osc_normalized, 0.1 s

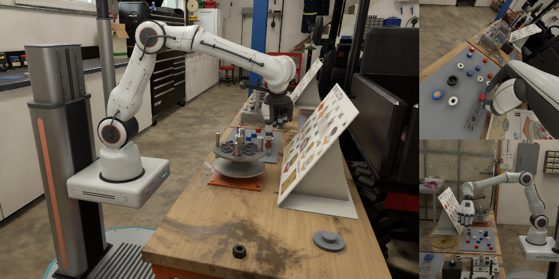R 593 176 51, 0 0 -100, 1 100 0, 12, tips 21 43 177, 22 90 178, 9 62 105, -14 57 94, -30 56 85. Base. Camera 647 -954 419, -23 91 -33, 97 25 1

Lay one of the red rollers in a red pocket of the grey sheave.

[-0.007, -0.005, 0.000, 0.000, 0.000, 0.000, 0.83, 0.000, 0.000, 0.000, 0.000, 0.000, 0.000, 0.000, 0.000, 0.000, 0.000, 0.000, 0.000, 0.000, 0.000, 0.000, 0.000, 0.000, 0.000]
